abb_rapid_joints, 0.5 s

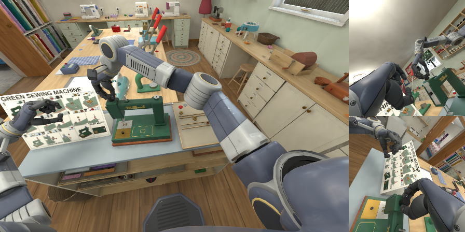R joints -14 93 -69 41 83 -69 -11, 571 197 272, 0 0 -100, 44 90 0, 19, tips 15 28 124, 24 60 125, 6 63 125, -10 43 56, -22 42 51. L joints 63 48 -30 59 126 -93 -75, 515 364 273, 46 -79 -41, -23 34 -91, 12, tips 17 -28 106, 17 -66 108, 6 -43 74, -10 -40 66, -21 -39 59. Torso joints 644. Base. Head -11 50. Camera 111 -13 621, 63 -13 -77, -20 -98 0
T_ROB_R: MoveAbsJ [-13.7,93.2,-69.3,41.3,82.8,-69.3,-10.6], vmax, fine, tool0;
T_ROB_R: g_MoveTo 18.6;
T_ROB_R: Set_thumb [14.8,28.0,124.3];
T_ROB_R: Set_index [24.1,60.3,125.3];
T_ROB_R: Set_middle [5.6,62.9,125.0];
T_ROB_R: Set_ring [-10.2,42.7,55.9];
T_ROB_R: Set_little [-21.8,41.6,50.9];
T_ROB_L: MoveAbsJ [62.9,48.5,-29.8,59.2,126.3,-92.8,-75.3], vmax, fine, tool0;
T_ROB_L: g_MoveTo 11.8;
T_ROB_L: Set_thumb [17.4,-27.8,106.1];
T_ROB_L: Set_index [17.5,-65.9,107.8];
T_ROB_L: Set_middle [6.4,-43.4,73.8];
T_ROB_L: Set_ring [-9.8,-40.4,66.2];
T_ROB_L: Set_little [-21.4,-39.3,59.2];
Set_torso [644.0];
Set_base [0.0,0.0,0.0];
Set_head [-11.4,49.8];

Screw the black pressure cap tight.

T_ROB_R: MoveAbsJ [-13.2,94.8,-76.1,49.0,72.1,-68.5,20.2], vmax, fine, tool0;
T_ROB_R: g_MoveTo 3.8;
T_ROB_R: Set_thumb [18.8,57.0,113.2];
T_ROB_R: Set_index [21.7,45.9,119.6];
T_ROB_R: Set_middle [5.3,49.4,119.1];
T_ROB_R: Set_ring [-10.3,43.7,55.3];
T_ROB_R: Set_little [-21.4,41.5,51.0];
T_ROB_L: MoveAbsJ [62.9,48.1,-29.9,58.9,126.2,-93.0,-76.0], vmax, fine, tool0;
T_ROB_L: Set_thumb [17.0,-27.7,106.0];
T_ROB_L: Set_index [17.5,-65.8,107.8];
T_ROB_L: Set_middle [6.3,-43.9,73.1];
T_ROB_L: Set_ring [-9.8,-40.4,66.3];
T_ROB_L: Set_little [-21.2,-39.3,58.6];
Set_torso [648.7];
Set_base [0.1,0.1,0.0];
